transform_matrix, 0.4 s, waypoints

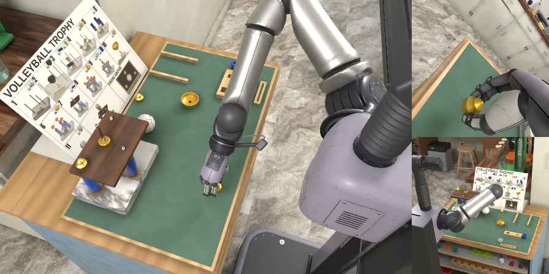R 319 -6 63, 0 0 -100, 16 99 0, 20, tips 13 23 104, 20 56 106, 5 54 105, -8 36 47. Base. Camera 207 372 866, 19 -53 -83, -94 -33 -1
matrix: -0.986 0.165 0.001 0.319 0.165 0.986 -0.003 -0.006 -0.001 -0.003 -1.000 0.063; gripper: 0.020; thumb: 0.013 0.023 0.104; index: 0.020 0.056 0.106; middle: 0.005 0.054 0.105; ring: -0.008 0.036 0.047
base: 0.000 0.000 0.000

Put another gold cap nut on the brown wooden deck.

matrix: -0.985 0.172 0.003 0.431 0.172 0.985 -0.007 -0.057 -0.004 -0.006 -1.000 0.182; gripper: 0.005; thumb: 0.014 0.031 0.103; index: 0.019 0.050 0.104; middle: 0.005 0.051 0.104
base: 0.000 0.000 -0.001
